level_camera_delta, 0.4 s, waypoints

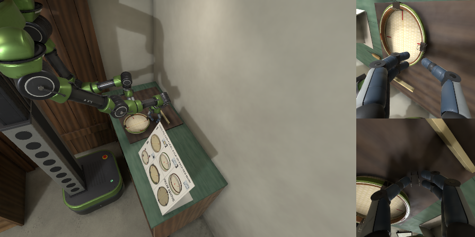R -80 1003 887, 2 100 -7, 97 -4 -26, 22, tips 0 -20 145, 12 19 147, -12 20 147. L -256 938 941, 27 87 -42, -47 50 73, 25, tips 0 21 145, 12 -20 146, -12 -21 147. Base. Camera 1035, 7 74 67, 99 -10 0

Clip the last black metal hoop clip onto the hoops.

R500505499500500500478t500506499i500494499m500494499 L500500500500500500499t500500500i500501500m500500500 B500500500
